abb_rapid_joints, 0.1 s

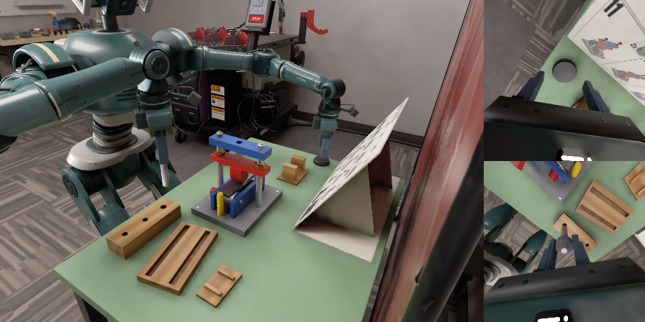R joints 94 46 -79 127 -79 99 -152, 339 -148 190, 0 1 -100, 81 -58 -1, 29. L joints 82 47 -89 65 -93 84 -137, 565 365 55, 0 -1 -100, 42 -91 1, 75. Torso joints 353. Base. Camera 827 -572 522, -47 74 -49, 84 54 1
T_ROB_R: MoveAbsJ [93.8,46.2,-79.1,127.0,-79.4,98.8,-152.4], vmax, fine, tool0;
T_ROB_R: g_MoveTo 28.9;
T_ROB_L: MoveAbsJ [82.0,46.5,-88.6,64.6,-92.7,83.6,-137.1], vmax, fine, tool0;
T_ROB_L: g_MoveTo 74.7;
Set_torso [352.8];
Set_base [0.0,0.0,0.0];

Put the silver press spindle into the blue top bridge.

T_ROB_R: MoveAbsJ [96.1,42.4,-78.0,123.0,-77.3,101.0,-151.1], vmax, fine, tool0;
T_ROB_R: g_MoveTo 0.5;
T_ROB_L: MoveAbsJ [81.9,46.4,-88.9,64.3,-92.6,83.1,-137.3], vmax, fine, tool0;
Set_torso [355.8];
Set_base [0.1,0.1,0.0];
